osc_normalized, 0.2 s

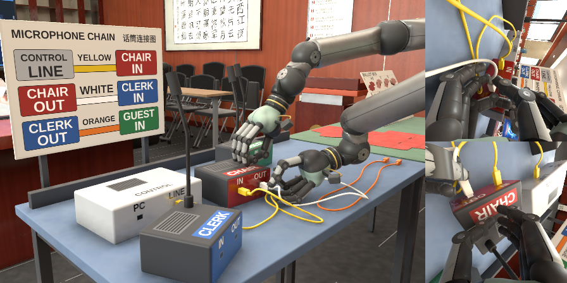R 801 29 876, 46 34 -82, 65 50 57, 3, tips 0 -11 144, 23 10 147, 0 10 147, -23 10 147. L 728 76 830, 85 43 -30, 27 13 95, 2, tips 0 2 142, 23 -26 147, 0 -18 149, -23 19 112. Base. Camera 728 959 1135, 16 -96 -22, -99 -17 0

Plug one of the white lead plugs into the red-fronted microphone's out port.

[0.000, 0.000, 0.000, 0.000, 0.000, 0.000, 0.77, 0.000, 0.000, 0.000, 0.000, 0.000, 0.000, 0.000, 0.000, 0.000, 0.000, 0.000, 0.000, 0.010, -0.019, -0.002, 0.000, 0.000, 0.000, 1.00, 0.000, 0.006, 0.005, 0.000, 0.000, 0.000, 0.000, 0.000, 0.000, 0.000, 0.000, 0.000, 0.000, 0.000, 0.001]
